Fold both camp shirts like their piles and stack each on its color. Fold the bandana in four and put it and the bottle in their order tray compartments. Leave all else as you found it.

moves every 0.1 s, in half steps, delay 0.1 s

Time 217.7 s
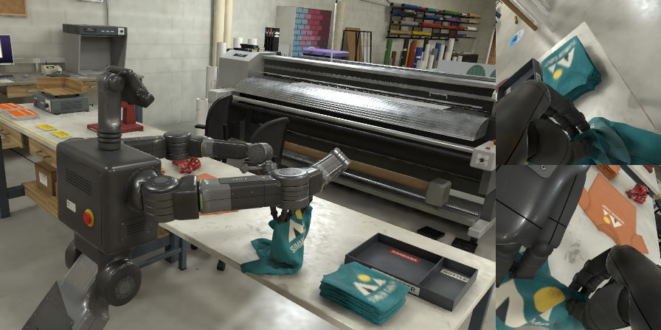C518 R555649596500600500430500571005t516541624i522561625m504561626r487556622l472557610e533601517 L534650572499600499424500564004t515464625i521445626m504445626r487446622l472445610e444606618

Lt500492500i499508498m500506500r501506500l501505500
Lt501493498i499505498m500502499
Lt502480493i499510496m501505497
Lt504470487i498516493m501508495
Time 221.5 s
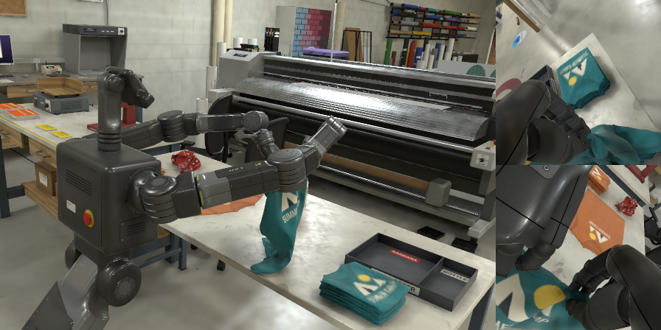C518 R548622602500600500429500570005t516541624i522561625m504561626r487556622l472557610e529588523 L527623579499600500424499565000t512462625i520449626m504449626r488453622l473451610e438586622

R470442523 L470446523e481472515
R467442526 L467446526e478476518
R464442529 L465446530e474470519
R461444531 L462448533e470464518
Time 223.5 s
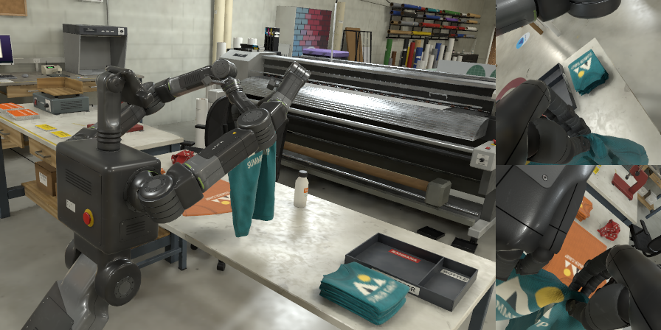C518 R521587627500600500429500570005t516541624i522561625m504561626r487556622l472557610e510571550 L500589604499600500424499565000t512462625i520449626m504449626r488453622l473451610e415570639

hold
hold
hold
hold
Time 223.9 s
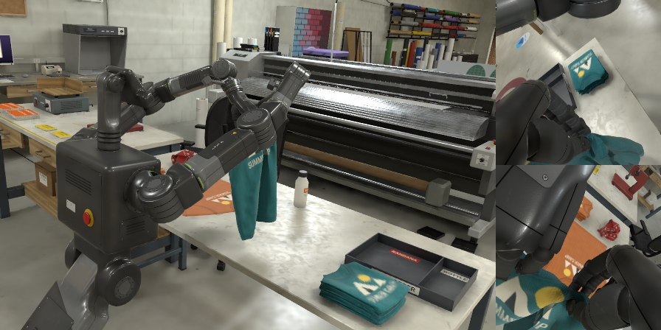C518 R521587627500600500429500570005t516541624i522561625m504561626r487556622l472557610e510571550 L500589604499600500424499565000t512462625i520449626m504449626r488453622l473451610e415570639

hold
hold
hold
hold
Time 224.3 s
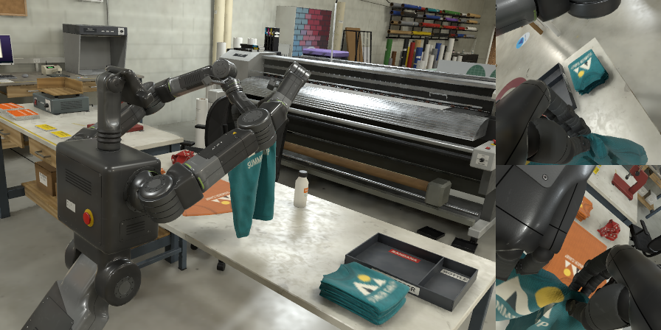C518 R521587627500600500429500570005t516541624i522561625m504561626r487556622l472557610e510571550 L500589604499600500424499565000t512462625i520449626m504449626r488453622l473451610e415570639

hold
hold
hold
hold
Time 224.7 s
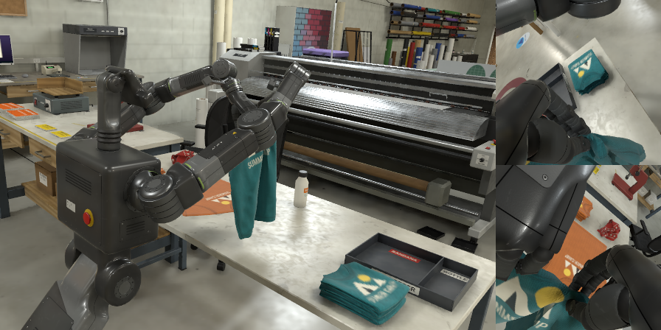C518 R521587627500600500429500570005t516541624i522561625m504561626r487556622l472557610e510571550 L500589604499600500424499565000t512462625i520449626m504449626r488453622l473451610e415570639

hold
hold
hold
hold
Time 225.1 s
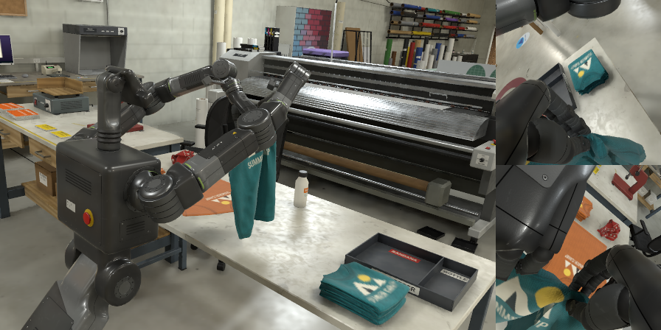C518 R521587627500600500429500570005t516541624i522561625m504561626r487556622l472557610e510571550 L500589604499600500424499565000t512462625i520449626m504449626r488453622l473451610e415570639

hold
hold
hold
hold
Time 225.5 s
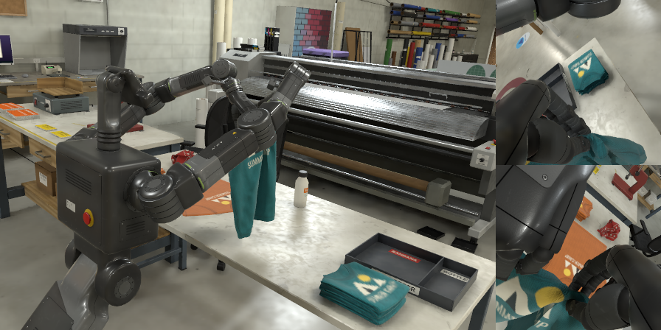C518 R521587627500600500429500570005t516541624i522561625m504561626r487556622l472557610e510571550 L500589604499600500424499565000t512462625i520449626m504449626r488453622l473451610e415570639

hold
hold
hold
hold
hold
